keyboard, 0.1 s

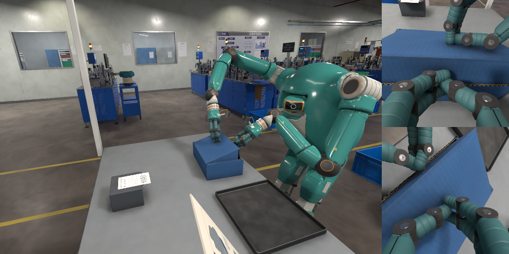R 116 381 898, 6 82 -57, -44 -49 -75, 0, tips 0 0 143, 12 5 147, -12 5 147. L 196 403 893, -84 53 -13, -17 -3 98, 0, tips 0 0 143, 12 -2 144, -12 -1 145. Base. Camera 1304, -1 33 94, 100 3 0

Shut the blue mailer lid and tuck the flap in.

R> d1 f1 j1 thumb 0 1 -1 middle 0 -1 -1 L> d1 r1
